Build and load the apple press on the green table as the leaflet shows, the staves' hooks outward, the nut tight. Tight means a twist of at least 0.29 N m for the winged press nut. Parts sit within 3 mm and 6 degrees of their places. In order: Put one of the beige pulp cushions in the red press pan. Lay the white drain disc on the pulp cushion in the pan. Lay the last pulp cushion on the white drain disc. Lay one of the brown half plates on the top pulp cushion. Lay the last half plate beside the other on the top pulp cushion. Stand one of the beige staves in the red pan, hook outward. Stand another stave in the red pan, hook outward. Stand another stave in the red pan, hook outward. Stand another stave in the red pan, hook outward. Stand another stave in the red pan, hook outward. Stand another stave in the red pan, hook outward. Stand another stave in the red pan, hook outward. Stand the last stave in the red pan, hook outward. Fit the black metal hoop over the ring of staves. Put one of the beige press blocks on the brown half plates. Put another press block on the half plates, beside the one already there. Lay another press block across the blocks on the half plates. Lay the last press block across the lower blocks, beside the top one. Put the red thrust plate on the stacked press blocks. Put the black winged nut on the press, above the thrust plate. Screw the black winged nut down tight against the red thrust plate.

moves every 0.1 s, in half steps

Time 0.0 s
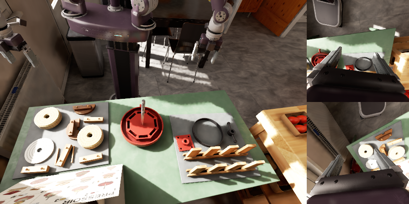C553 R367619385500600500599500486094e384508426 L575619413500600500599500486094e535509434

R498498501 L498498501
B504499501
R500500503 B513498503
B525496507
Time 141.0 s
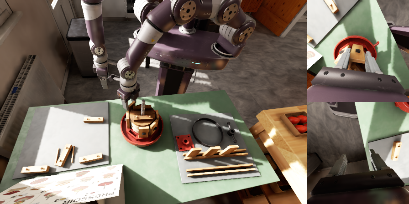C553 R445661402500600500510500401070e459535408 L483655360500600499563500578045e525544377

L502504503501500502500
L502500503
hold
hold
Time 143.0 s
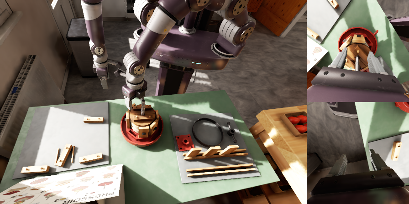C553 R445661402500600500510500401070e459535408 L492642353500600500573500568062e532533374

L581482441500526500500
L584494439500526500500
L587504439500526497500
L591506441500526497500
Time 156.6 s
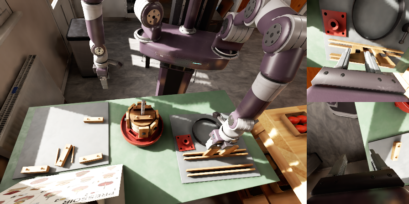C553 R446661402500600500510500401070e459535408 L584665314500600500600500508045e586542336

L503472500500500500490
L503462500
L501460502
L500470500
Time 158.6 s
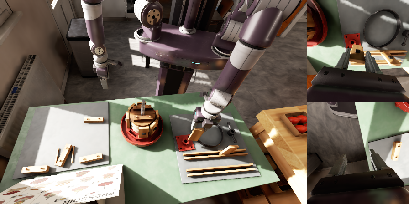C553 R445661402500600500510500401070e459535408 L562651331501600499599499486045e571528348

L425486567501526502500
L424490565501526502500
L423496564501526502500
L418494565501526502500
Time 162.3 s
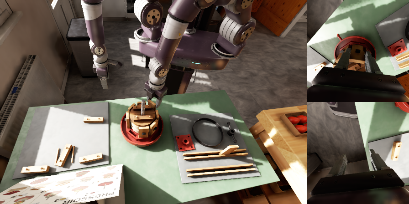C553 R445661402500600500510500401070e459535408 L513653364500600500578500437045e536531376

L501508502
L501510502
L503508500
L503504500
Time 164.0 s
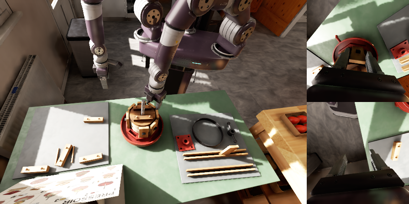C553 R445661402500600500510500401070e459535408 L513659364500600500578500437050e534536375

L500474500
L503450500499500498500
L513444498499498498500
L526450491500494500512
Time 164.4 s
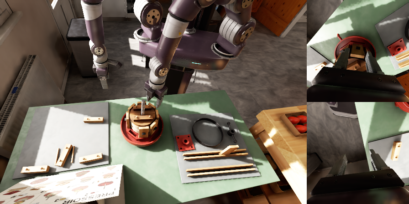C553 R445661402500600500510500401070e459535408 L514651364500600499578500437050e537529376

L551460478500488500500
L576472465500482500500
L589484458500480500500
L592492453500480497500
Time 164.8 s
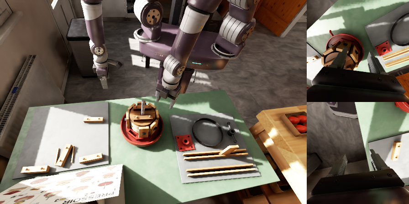C553 R445661402500600500510500401070e459535408 L528645357499600499585501447062e548522371

L594496451500478497500
L594498451499478498500
L595500453499478498500
L593500454499478498500
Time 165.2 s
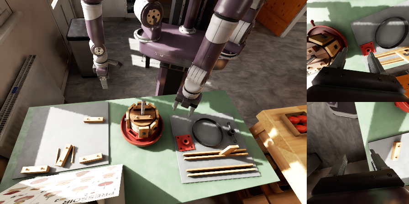C553 R445661402500600500510500401070e459535408 L548644346499600500592501462062e560520362

L595500456499478498500
L595500456499478498500
L596502452500478497500
L597504449500478497500
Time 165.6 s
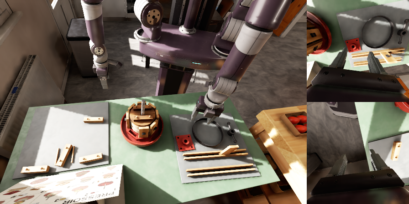C553 R445661402500600500510500401070e459535408 L568644335499600500598501478062e575520354

L598506451499478498500
L598508453499478498500
L599512455499478498500
L597516456498480497500
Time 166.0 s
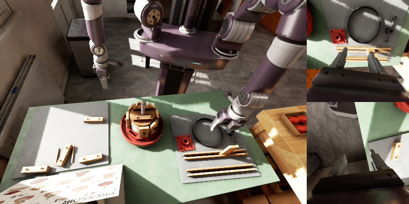C553 R446661402500600500510500401070e459535408 L589646325499600500600501495062e591523347

L589520458499480496500
L577524462500482497500
L554530472499488498500
L531536484499494498500
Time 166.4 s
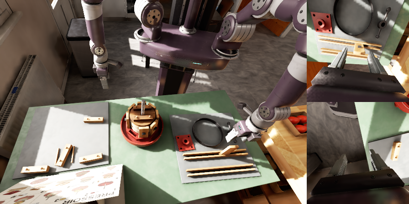C553 R446661402500600500510500401070e459535408 L605652316499600501600501507062e602530342

L514530495
L506520501
L502510503
hold
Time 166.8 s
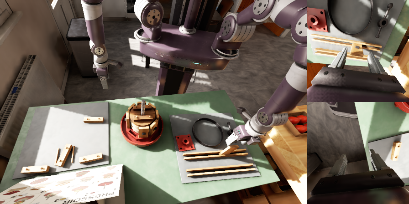C553 R446661402500600500511500401070e459535408 L607657316500600500600500508062e603535340

hold
hold
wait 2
L498500501
hold
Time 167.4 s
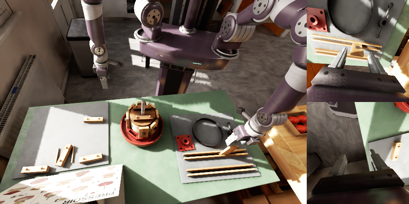C553 R446661402500600500510500401070e459535408 L606657316500600500600500508062e603535340

L500498503
hold
hold
L502510503500498500500
L502522503
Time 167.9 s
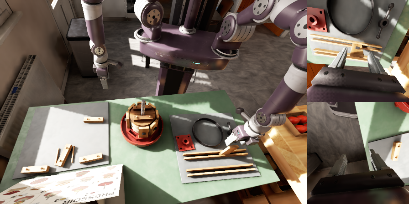C553 R446661402500600500510500401070e459535408 L606659316500600500600500509062e603536340

L501528502498498501500
L500528500
L500520500
L500514503
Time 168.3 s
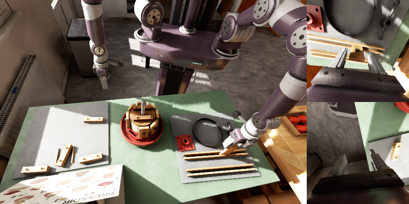C553 R446661402500600500510500401070e459535408 L606665315500600500600500509062e603541337

hold
L501500502
hold
L501498502500500500460
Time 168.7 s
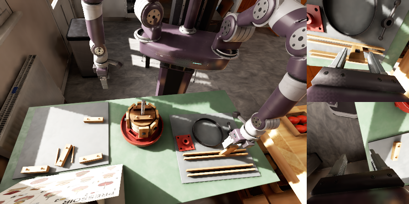C553 R446661402500600500510500401070e459535408 L606665316500600500600500509060e603542337

L501498502500500500460
L501500502500500500460
L501500502499500498490
L500488503499500498490
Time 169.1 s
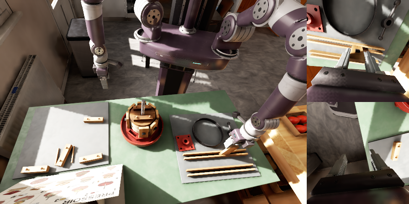C553 R446661402500600500510500401070e459535408 L606665316500600500600500509045e603542337

L501470502500500500490
L501460502
L501460502
L500470503
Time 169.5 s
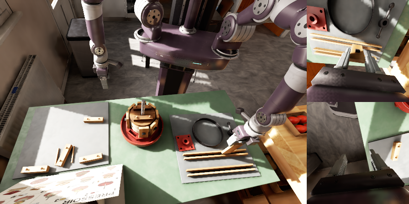C553 R446661402500600500510500401070e459535408 L606657316500600500600500510045e603535340

hold
hold
hold
hold
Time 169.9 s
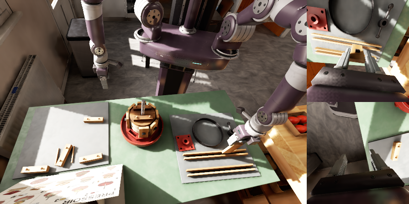C553 R446661402500600500510500401070e459535408 L606657316500600500600500509045e603534340

L485492496500514500500
L465488494500528500500
L446488491500540500500
L433490488498548501500
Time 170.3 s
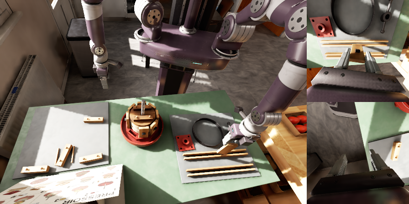C553 R446661402500600500510500401070e459535408 L597655314501600500599499485045e597533340

L429490486498552501500
L429490489501556502500
L428492492501556502500
L426492491500556503500
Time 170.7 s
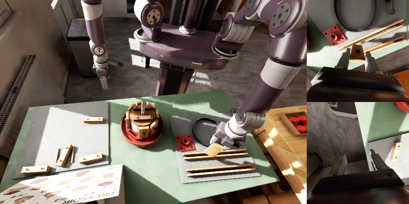C553 R446661402500600500510500401070e459535408 L581653311501600500584500446045e586533340

L426494491500556503500
L430496490498556501500
L433494491498556501500
L433490491500556500500
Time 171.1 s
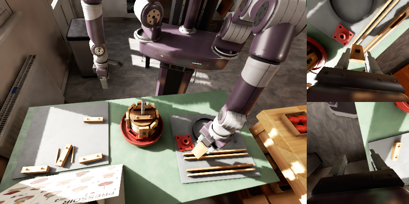C553 R445661402500600500510500401070e459535408 L565652308500600500554499416045e576534341

L434492495501556502500
L433494498500556503500
L435492497500556503500
L436490501500556500500
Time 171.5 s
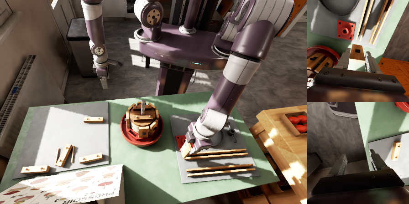C553 R445661402500600500510500401070e459535408 L550651308500600500513500401045e567535343

L436490501498556501500
L436492501500556503500
L436492506501556502500
L439490506498554501500
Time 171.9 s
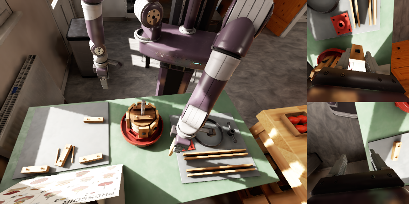C553 R445661402500600500510500401070e459535408 L535649308500600500469500405045e558537345

L439492506498554501500
L439494506501556502500
L440496508501556502500
L442496506500554503500
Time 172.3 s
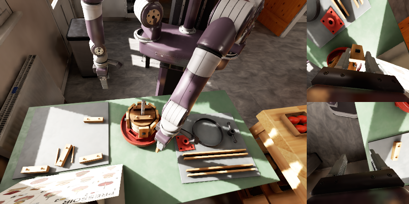C553 R445661402500600500510500401070e459535408 L521648309500600501432501427045e551540347

L445496507498554501500
L447496510498556501500
L445494514500556503500
L443494518501554502500
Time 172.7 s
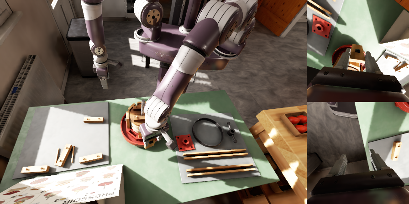C553 R445661402500600500510500401070e459535408 L508648312500600501407500462045e544544350

L447494520500554500500
L450496520498556501500
L453496524500556503500
L455498527501554502500
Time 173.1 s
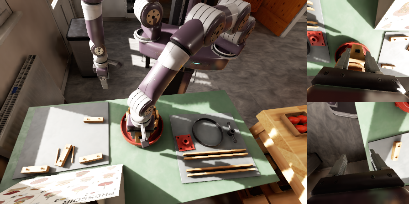C553 R445661402500600500510500401070e459535408 L497647316500600500400500504045e538547353

L457498530500554503500
L461498535500554503500
L466496538500554500500
L475498539500550500500
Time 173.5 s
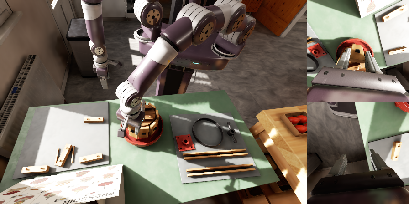C553 R445661402500600500510500401070e459535408 L488647324500600500411500545045e533549358

L485500539501540502500
L492502536501532502500
L498508524500518500500
L503512510500506500500
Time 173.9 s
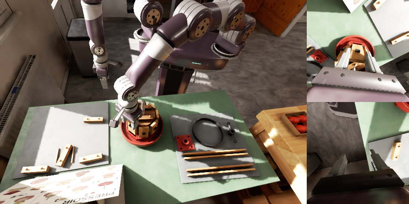C553 R445661402500600500510500401070e459535408 L486649330500600500421500562045e531548361

L502510503
hold
hold
L504496502
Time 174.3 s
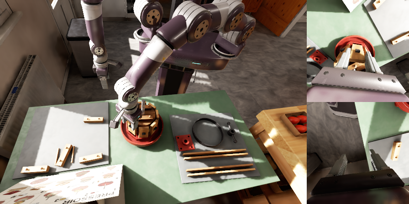C553 R445661402500600500510500401070e459535408 L486650330500600501421499562045e531549361

L504498502
L504504502
L506510501
L504510499
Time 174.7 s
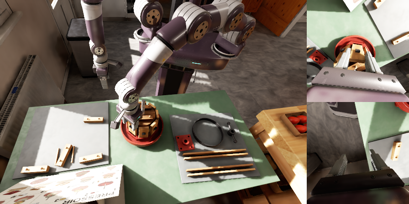C553 R445661402500600500510500401070e459535408 L487652330500600501421499562045e531550361

L502508499
L500504500
L501500502
hold
hold
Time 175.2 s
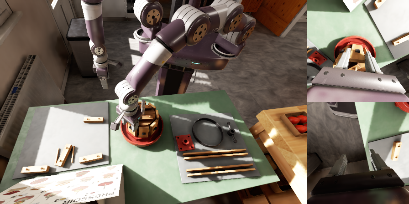C553 R445661402500600500510500401070e459535408 L486653330500600501421499562045e531552361

hold
hold
L504498502
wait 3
L505500504
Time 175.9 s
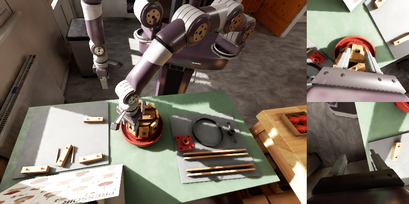C553 R445661402500600500510500401070e459535408 L486653330500600501421499562045e531551361

L506504505
L504506505
L501508502
L500508500
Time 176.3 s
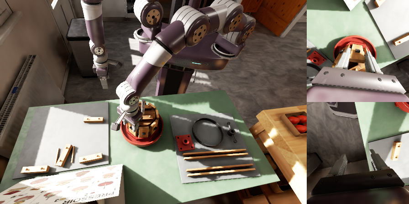C553 R445661402500600500510500401070e459535408 L487655331500600501421499562045e531552361

L503508500
L503506500
hold
hold
hold
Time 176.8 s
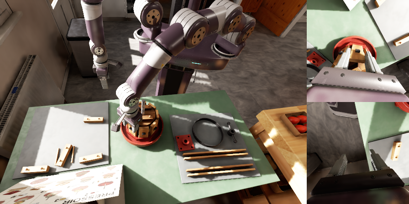C553 R445661402500600500510500401070e459535408 L487656330500600501421499562045e530554361

L504506502
L504514502
L504514502
L504510502499500498515
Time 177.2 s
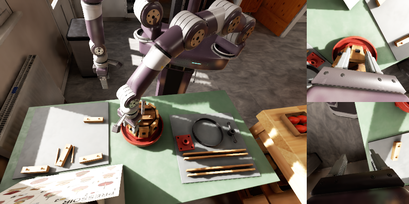C553 R445661402500600500510500401070e459535408 L487658331499600501421499562045e530556360

L504506502499500498505
hold
hold
hold
